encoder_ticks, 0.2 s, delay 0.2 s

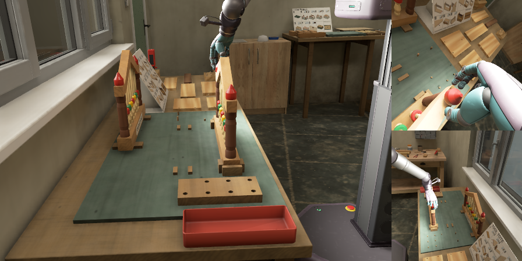R joints 40 76 50 93 75 -67 -50, 564 -116 266, -4 10 -99, 33 -94 -11, 44, tips 15 17 124, 24 76 125, 6 77 125, -10 40 66, -21 39 60. Torso joints 928. Base. Camera 678 1236 510, -1 -94 -35, -100 2 -3
2501,2911,2613,3111,2899,1290,1475,44,15,17,124,24,76,125,6,77,125,-10,40,66,-21,39,60,928,0,0,2048

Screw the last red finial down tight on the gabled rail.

2597,2865,2568,3198,2712,1599,1131,35,15,22,124,24,71,125,6,72,125,-10,40,66,-21,39,60,929,0,0,2048
